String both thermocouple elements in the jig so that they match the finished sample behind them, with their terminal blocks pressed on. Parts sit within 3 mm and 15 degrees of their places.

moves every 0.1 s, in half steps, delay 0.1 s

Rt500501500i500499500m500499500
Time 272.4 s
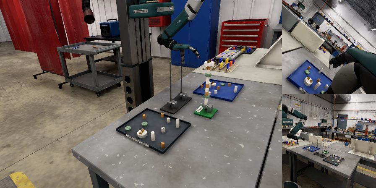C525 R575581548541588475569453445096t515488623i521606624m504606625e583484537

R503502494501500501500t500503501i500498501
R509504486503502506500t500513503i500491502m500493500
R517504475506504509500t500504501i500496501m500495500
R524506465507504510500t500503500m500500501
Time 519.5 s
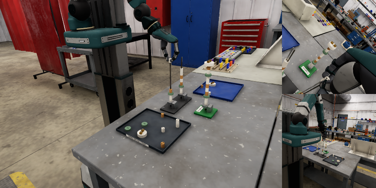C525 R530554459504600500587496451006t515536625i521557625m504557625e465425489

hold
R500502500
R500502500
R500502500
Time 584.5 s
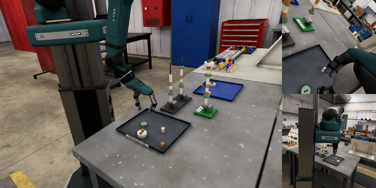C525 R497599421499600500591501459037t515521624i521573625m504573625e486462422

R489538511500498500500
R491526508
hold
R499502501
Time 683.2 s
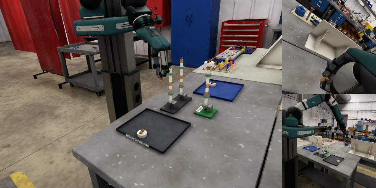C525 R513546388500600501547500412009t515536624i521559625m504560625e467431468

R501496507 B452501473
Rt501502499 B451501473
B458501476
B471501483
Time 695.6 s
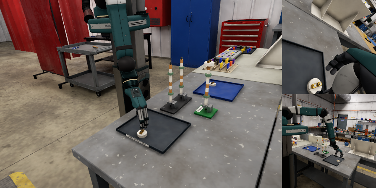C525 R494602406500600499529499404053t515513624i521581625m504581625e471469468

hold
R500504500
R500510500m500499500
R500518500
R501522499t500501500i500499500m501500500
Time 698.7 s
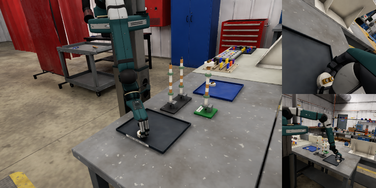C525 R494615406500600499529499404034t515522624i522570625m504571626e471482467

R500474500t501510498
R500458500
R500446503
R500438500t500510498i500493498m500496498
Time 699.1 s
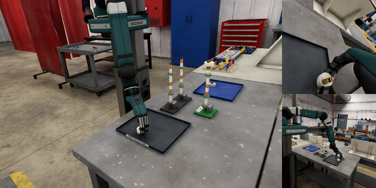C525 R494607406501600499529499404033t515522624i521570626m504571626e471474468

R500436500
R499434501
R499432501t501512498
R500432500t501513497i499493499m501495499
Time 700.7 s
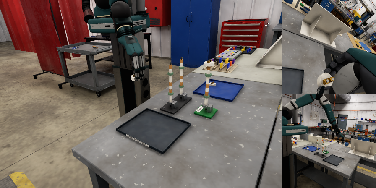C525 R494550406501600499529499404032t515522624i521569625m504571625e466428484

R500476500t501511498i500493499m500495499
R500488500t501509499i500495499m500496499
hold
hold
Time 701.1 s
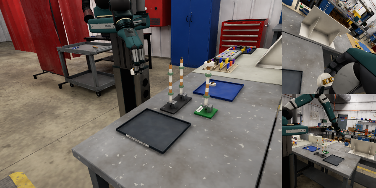C525 R494547406501600499529499404033t515522625i521569625m504571626e466426486

Rt500510498
hold
B496500500
B488500500
B480500500
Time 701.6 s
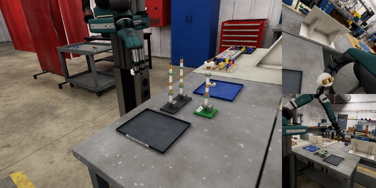C525 R494547406501600500529500404033t515522624i521569625m504571626e467426487

R501496504 B472500500
B464500500
B457500500
B451500500
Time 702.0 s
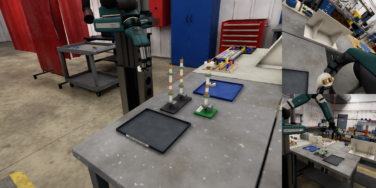C525 R502547417501600500529499404033t515522624i521569625m504571626e476426499

B445500500
B440500501
B436500501
B433500500
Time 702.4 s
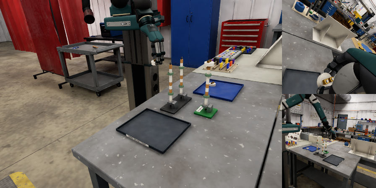C525 R518547436501600500529499404033t515522624i521569625m504571626e492426520

B431500500
B429500501
B429500501
B430500500
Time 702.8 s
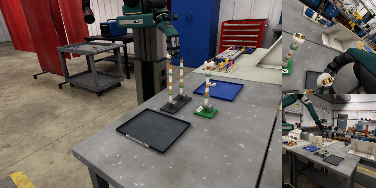C525 R536547461500600499529499404033t515522624i521569625m504571626e510426544

B431500500
B434500500
B438500500
B442500500
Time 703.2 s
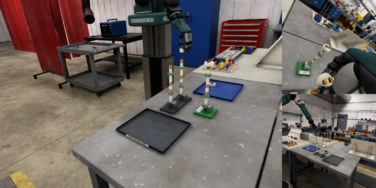C525 R554547484500600499529499404033t515522624i521569625m504571626e528426567

B448500501
B455500501
B461500500
B468500500
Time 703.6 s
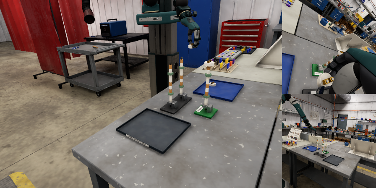C525 R568547501500600499529499404033t515522624i521569625m504571626e540426583

B476500500
B484500500
B492500500
hold
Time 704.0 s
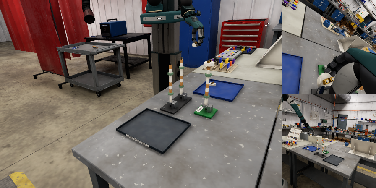C525 R574547509500600499529499404033t515522624i521569625m504571626e545426589

hold
hold
hold
R489500489500502500500
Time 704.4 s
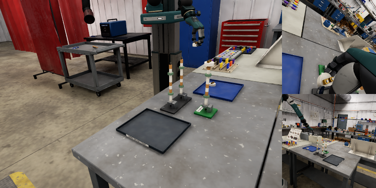C525 R574547509500600499529499404033t515522624i521569625m504571626e545426589

R476500473500504500500
R465500459500508500500
R457500450500510500500
R448500442499510501500
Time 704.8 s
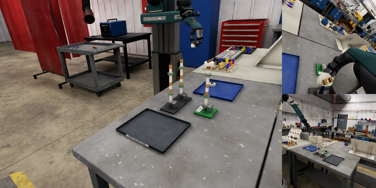C525 R568547502500600500525500403033t515522624i521569625m504571626e542429585

R445500436499510501500
R444502434499510501500
R441502434499510501500t501511498i499494499m501495498
R443500436499510501500t501512498i499493499m501494498
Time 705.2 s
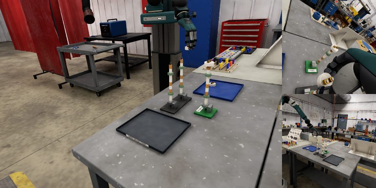C525 R557548488499600499517499402033t515522624i521569625m504571626e537436580

R443500436499510501500t501514497i499492498
R441500434499510501500t501512497i499494498
R441500434499510501500t500510498i500495499m500495499
R443502436499508501500t501512498i500494499m500495498
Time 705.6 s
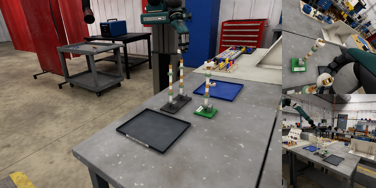C525 R544548474499600500510500401033t515522624i521569625m504571625e532446574

R444502437499508501500t501513497i500493498m500494498
R450500443499506501500i499492498
R459502453499506501500t500512497i499493498
R475508471t500511498i499495499m501495498
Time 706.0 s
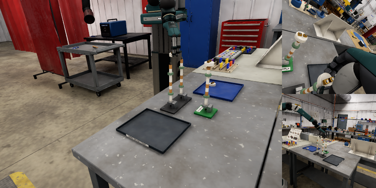C525 R533548461498600500505500400032t515522624i521569625m504571625e527459569

R487514487t500510498
R494510497
R499506501i500495499
hold
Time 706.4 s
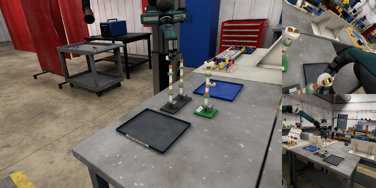C525 R531551459498600500504500400033t515522624i521569625m505571625e526462568

hold
R500502500
R501508499499502499500
R501510499
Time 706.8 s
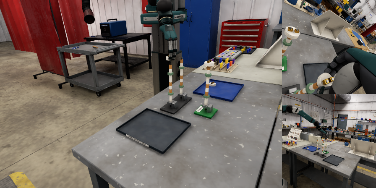C525 R531551459498600499504499400033t515522624i521569625m505571625e527463568

R501510499501502499500
hold
hold
hold
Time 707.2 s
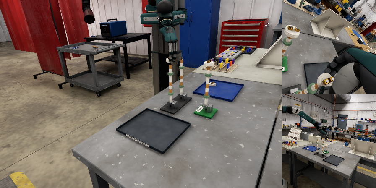C525 R531553458499600500502500400033t515522624i521569625m505571625e527465568

hold
R497500500
R497502500
R499504501
hold
R500502500
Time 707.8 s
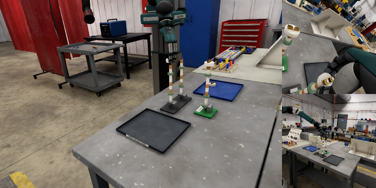C525 R531554458499600500502500400033t515522624i521569625m505571625e526465568

R500502500
R500504500
hold
R500502500
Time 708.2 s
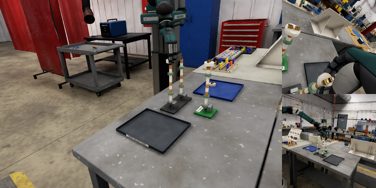C525 R531555458499600500502500400033t515522624i521569625m505571625e527466568

hold
hold
R500500500
hold
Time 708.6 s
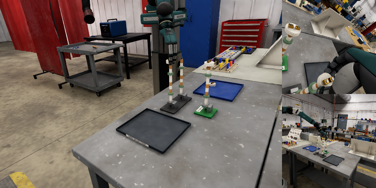C525 R531555458499600500502500400033t515522624i521569625m505571625e527466568

hold
Rt501515497i500492498m500494498
R500500500t502519496i500490498m500493498
R500502500
R500504500t502519495m500492498
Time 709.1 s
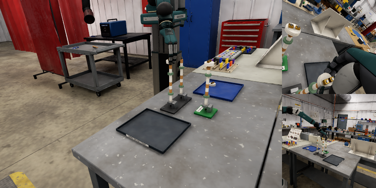C525 R531555458499600500502500400032t515523624i522568625m504570625e527466568

R499504499i499490497
R499504499
R500504500t501520495i499489497
R500504500t500519496i499490498
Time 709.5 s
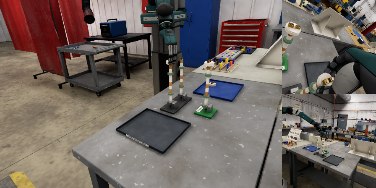C525 R531556458499600500502500400031t516522624i521568625m504570625e526467568

R500504500
R500504500
hold
R499504501
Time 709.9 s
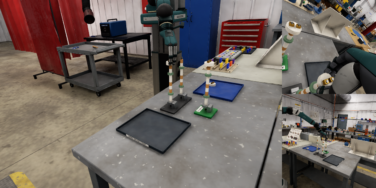C525 R531557458499600500502500400031t515522625i521568626m504570625e527468567

Rt501519495
Rt501520495i499489497
Rt501523493i499488496m500491497
Rt501526492i499486496
